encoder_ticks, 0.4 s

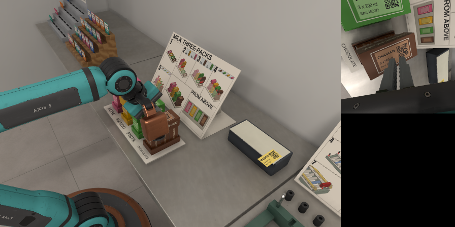R joints 2 -39 128 1 59 87, 385 -6 164, 54 0 -84, 84 2 54, 7. Base. Camera 80 -555 694, 42 64 -64, 84 -54 0
2068,1599,3504,2062,2719,3038,7,0,0,2048

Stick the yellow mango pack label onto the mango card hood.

2097,1604,3491,2072,2717,3008,8,0,0,2048
